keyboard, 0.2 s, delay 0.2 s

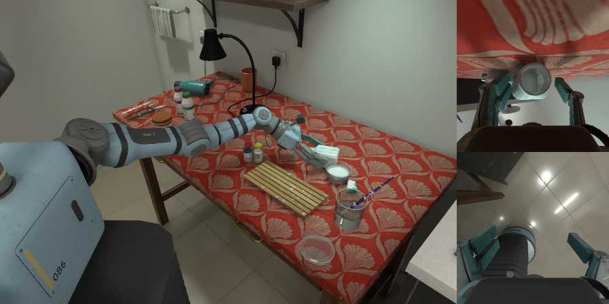R 142 584 82, 0 100 0, -7 0 -100, 120. L 255 616 807, 83 53 -18, 22 0 98, 82. Camera 651, -4 59 81, 100 7 0

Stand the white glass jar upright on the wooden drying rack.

L> x37
